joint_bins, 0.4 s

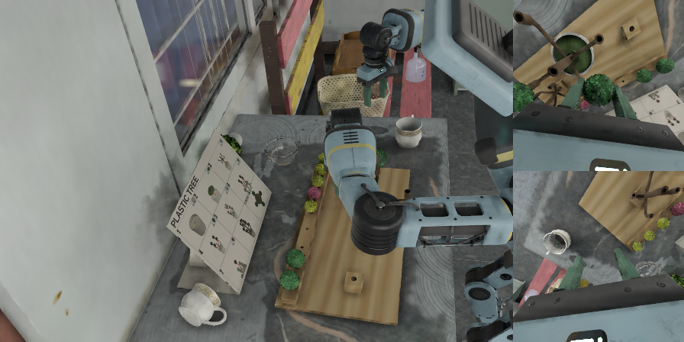R joints 126 64 -87 113 -81 99 -93, 450 -326 273, 0 0 -100, 61 79 1, 56. L joints 122 23 -86 99 95 -95 31, 482 61 244, 1 0 -100, 71 71 0, 50. Torso joints 410. Base. Camera 315 1057 1164, 30 -71 -63, -95 -27 -14

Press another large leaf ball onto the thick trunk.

129 128 131 128 129 130 128 130 144 121 140 173 152 125 183 91 125 128 128 128
